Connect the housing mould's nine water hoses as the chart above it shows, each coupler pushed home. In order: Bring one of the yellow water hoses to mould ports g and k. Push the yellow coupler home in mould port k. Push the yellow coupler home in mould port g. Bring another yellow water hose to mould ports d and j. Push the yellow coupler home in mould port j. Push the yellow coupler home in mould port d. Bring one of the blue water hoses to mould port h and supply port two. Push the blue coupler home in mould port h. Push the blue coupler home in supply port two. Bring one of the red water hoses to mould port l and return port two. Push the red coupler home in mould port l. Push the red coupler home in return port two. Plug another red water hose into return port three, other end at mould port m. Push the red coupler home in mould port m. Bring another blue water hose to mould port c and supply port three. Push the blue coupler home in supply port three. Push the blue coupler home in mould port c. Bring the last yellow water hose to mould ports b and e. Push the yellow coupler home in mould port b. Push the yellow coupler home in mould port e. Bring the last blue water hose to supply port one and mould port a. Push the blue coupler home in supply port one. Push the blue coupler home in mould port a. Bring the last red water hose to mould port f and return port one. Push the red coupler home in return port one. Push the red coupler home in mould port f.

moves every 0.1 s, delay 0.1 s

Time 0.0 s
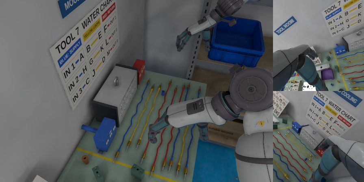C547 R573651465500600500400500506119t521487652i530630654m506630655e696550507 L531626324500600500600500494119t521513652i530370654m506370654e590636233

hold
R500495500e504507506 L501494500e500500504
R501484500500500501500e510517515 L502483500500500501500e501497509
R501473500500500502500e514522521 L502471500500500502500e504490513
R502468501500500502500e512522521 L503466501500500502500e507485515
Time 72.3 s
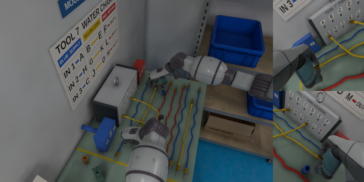C547 R531735476500600501402500519003t523540633i527571635m509556578e653672415 L495734376500600499594500466003t524460633i527429635m509444578e501669253

R520476485505501499500t503514494i503486493 L525474500495501502500t503485494i503514493e498493514
R535484482504502499500 L541483493496502501500e501499509
R546491481m500500499 L551489488497503501500m500499499e505505505
R552495480501501499500 L558494487497505501500e509510505
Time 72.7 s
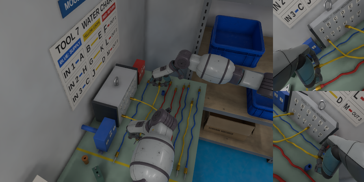C547 R538725471501600508402500521000t524543632i529569635m509556579e666671416 L504724376497600494594500465001t524458633i529429635m509445579e500667258

R550491480502501500500 L555492492497507501500e508508509
R538483483503498500500 L542484502497512501500e502498514
R524479487503495499500 L527479512497516501500e495489516
R506475494504492498500 L510475522497519502500
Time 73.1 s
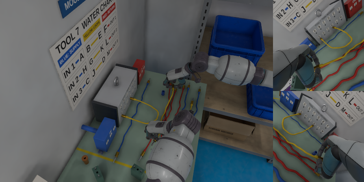C547 R557721463501599512402499521000t524542632i529570635m509556578e688667414 L525720373495599491589501455001t524458633i529430635m509444578e503669261

R494474500504491499500 L498476527497520502500
R488474502504491499500 L492476530498520501500
R489474502504491499500 L491476529498520501500
R490474501504491499500 L492475528498520501500
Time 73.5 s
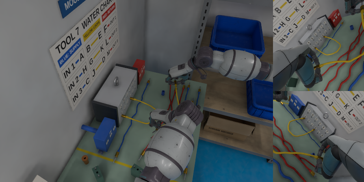C547 R557710462501598519401499510000t523542633i529570636m509556578e690662418 L526710383489599489574501433001t523458633i529430635m509444578e498661268

R490474501504491500500 L491474528499520501500e487473511
R488476501504491500500 L491476528499520501500e488474510
R486479501505491500500 L491480529500520501500t505486494i500514492e490476510
R483486502505491500500 L491486529500520501500
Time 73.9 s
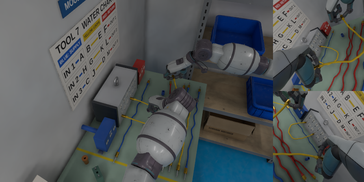C547 R553700463498597525400499497001t523542633i529570636m509556578e687659421 L522700394483598490552500415001t523458633i529430635m509444578e494650273

R481491504506491500500t505513494i501486491 L491490530501520501500
R479496505506492501500 L492495531502520501500
R478500504506492502500 L493500532503520501500
R477502505507491502500 L493504531503520501500
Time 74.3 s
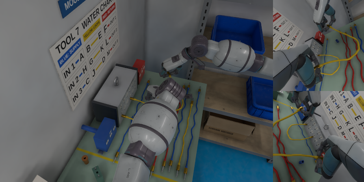C547 R545696465495594533401500485000t523542633i533569635m509556578e680658423 L518695407479598495527501404002t524459633i527430635m509444578e492643278

R477502506507491501500 L491506530503520501500
R477506504506491501500 L488512528503520500500
R479513502505492501500t506514495i497486491 L485522526503520498500e502496507
R483520501504492501500 L480535524503518496500e504501508
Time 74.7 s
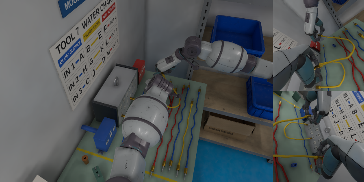C547 R535697467489591540404500472000t523542633i533569635m509556578e673659423 L515698420476597504499503400002t524459633i527430635m509444578e492641282

R487523500503493501500 L477543522503516495500e507506510
R492526499501494501500 L477549518503514494500e511513512
R493526498500495501500 L478548514503511493500
R496521499 L480542511503508492500
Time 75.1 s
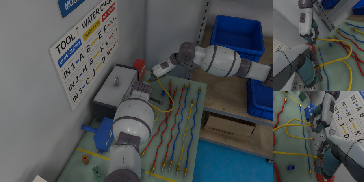C547 R529706467483589542407500463001t524542633i532569635m509556578e668663422 L507714429484598511476507403002t524459633i527430635m509444578e495642287

R496517499500498500500 L485537508502506492500
R496512500 L488529505501503492500
R495507501t506515493 L491521503501501493500
R497504501 L494512502
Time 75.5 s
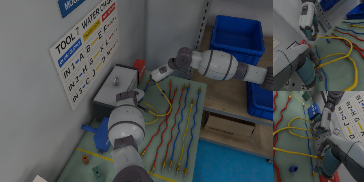C547 R527713467482589541409500459001t524542634i532569635m509556578e665665420 L501728432496599514468512406002t525459633i527430635m509444578e502650293

hold
hold
L501500499500500500500
hold
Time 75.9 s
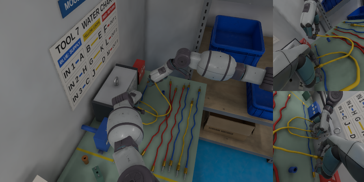C547 R527714467482589541409500460001t525541634i532569635m509556578e665665420 L499731433499599515468514406002t525459633i527430635m509444578e504653294

hold
hold
hold
R499499500 L499499501
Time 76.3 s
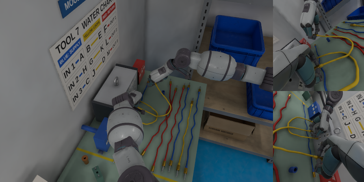C547 R527714467482589541409500460001t525541634i532569635m509556578e665665420 L499731433500599515468514406002t525459633i527430635m509444578e504653294

R499498500
hold
hold
hold
hold
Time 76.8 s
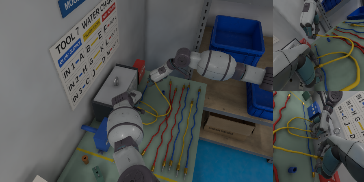C547 R526714467482589541409500460001t525541634i532569635m509556578e664665420 L499731433500599515468514406002t525459633i527430635m509444578e505653294

R500500500
hold
hold
hold
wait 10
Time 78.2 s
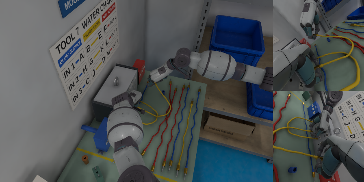C547 R526714467482589541409500460001t525541634i532569635m509556578e664665420 L499731433500599515468514406002t525459633i527430635m509444578e504653294

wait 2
L498502499500503501500
L497503499501505502500
L496502499501504502500
L494501500t501485493
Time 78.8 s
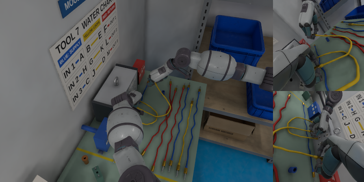C547 R526714467482589541409500460001t525541634i532569635m509556578e664665420 L498732433498599516464514408002t525459633i527430635m509444578e505653294

L493500501
L492499501499501498500
L492499501
L492499502
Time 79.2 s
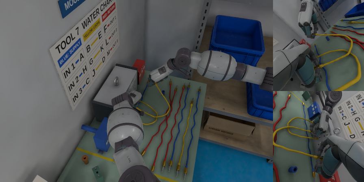C547 R527714467482589542409500460001t526541634i532569635m509556578e664665420 L497732433495599516464514408001t524459633i527430635m509444578e505653294

L492501502
hold
hold
hold
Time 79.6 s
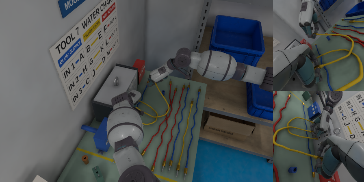C547 R527714467482589541409500460001t526541634i532569635m509556578e664665420 L496731434494598517465514408001t524458633i527430635m509444578e505652294

hold
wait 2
L500502498
L504502497e501500502
L505502497e501500502
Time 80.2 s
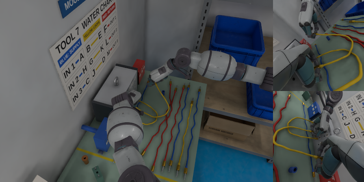C547 R526714467482589541409500460001t526541634i532569635m509556578e664665420 L497731433494598516464513408001t524458633i527430635m509444578e504652294

hold
hold
hold
hold
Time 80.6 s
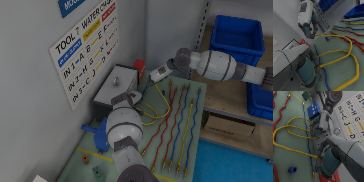C547 R526714467482589541409500460001t526541634i532569635m509556578e664665420 L498732433497599516463513408001t523458633i527430635m509444578e504652294

hold
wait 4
L498502500
L496504499
hold
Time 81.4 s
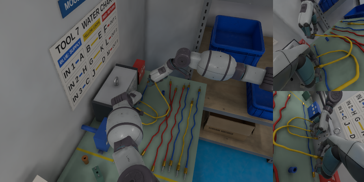C547 R526714467482589541409500460001t526541634i532569635m509556578e664665420 L498732433497599516463514408001t523458633i527430635m509444578e504652294

L496504499
L495503500
L493502501
L492502502
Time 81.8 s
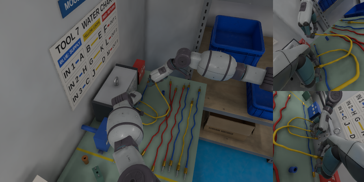C547 R527714467482589541409500460001t526541634i532569635m509556578e664665420 L497732433495599515464513408001t523458633i527430635m509444578e504652294

L492501502
hold
L493501500
hold
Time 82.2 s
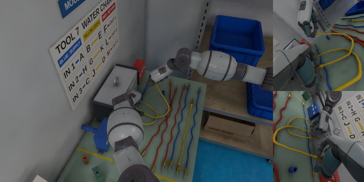C547 R527714467482589541409500460001t526541634i532569635m509556578e664665420 L496732433493598517465513407001t523458633i527430635m509444578e504652294

hold
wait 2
L499502497
L503502495
L503502496
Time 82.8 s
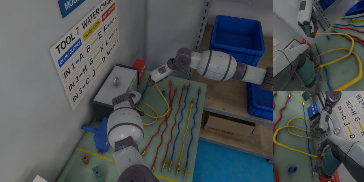C547 R527714467482589541409500460001t526541634i532569635m509556578e664665420 L496732433493598517465513407001t523458633i527430635m509444578e504652294

L502501498
hold
hold
hold
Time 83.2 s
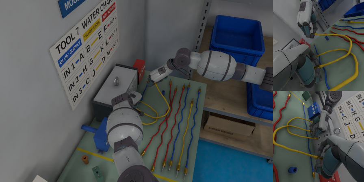C547 R526714467482589541409500460001t526541634i532569635m509556578e664665420 L497732432496599515464513408001t523458633i527430635m509444578e504652294

hold
hold
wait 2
L500501500497501498500
Rt506515492i499487492 L500501500495500500500
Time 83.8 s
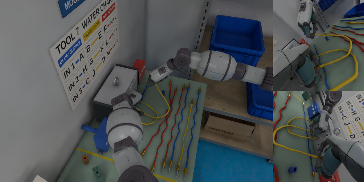C547 R526714467482589541409500460001t526541634i532569635m509556578e664665420 L498732432496599515464513408001t523458633i527430635m509444578e504652294

L500499500494500501500
L500498500494500501500
Rt504515493i496486491 L501498500496500501500
hold
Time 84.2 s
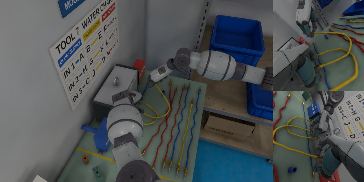C547 R526714467482589541409500460001t527541633i535569635m509556578e664665420 L497732432494599508464505407001t523458633i527430635m509444578e504650297

L501500499499500500500
Ri502489494
hold
hold
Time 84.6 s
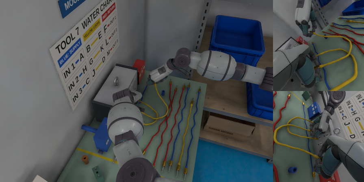C547 R526714467482589541409500460001t529541633i527570635m509556578e664665420 L498732431494600506464503407001t523458633i527430635m509444578e504649298

hold
hold
hold
Rt501514494i501488493
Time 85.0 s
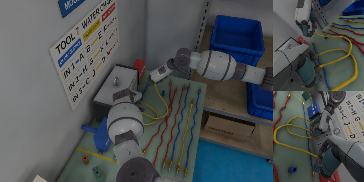C547 R526714467482589541409500460001t529542633i528570635m509556578e664665420 L498732431494600506464503407001t523458633i527430635m509444578e504649298

hold
hold
hold
hold
